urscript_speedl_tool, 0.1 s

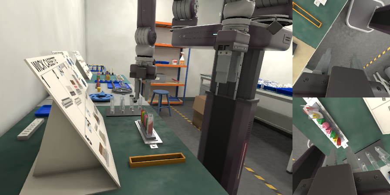R -6 164 664, 0 100 -1, -98 0 20, 28. L 232 52 495, 0 100 0, 76 0 65, 50. Base. Camera 284, 2 24 97, 100 -6 0

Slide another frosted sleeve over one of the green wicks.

speedl(in_tool([-0.133, 0.093, 0.005, 0.01, 0.00, 0.71]), a=5) # right
rq_move(180) # right
speedl(in_tool([0.000, 0.000, 0.000, 0.00, 0.00, 0.00]), a=5) # left
rq_move(119) # left
set_base([0.000, 0.000, 0.00])
